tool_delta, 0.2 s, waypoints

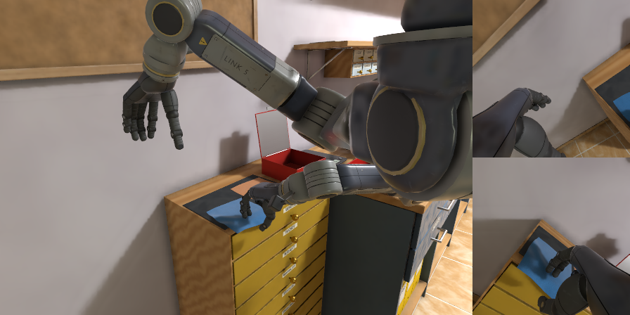R 32 395 637, -23 94 24, -66 -33 68, 40, tips 15 19 124, 24 74 125, 7 74 125, -10 40 66, -21 39 60. L -152 139 534, 0 100 0, 70 0 -72, 96, tips 15 12 123, 21 -106 124, 4 -106 125, -13 -107 122, -28 -104 102. Camera 404, -1 33 94, 100 4 0

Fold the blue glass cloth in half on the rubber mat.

R500502506482500500499t500500500i500500500m500500500r500500500l500500501 L500500500500500500500
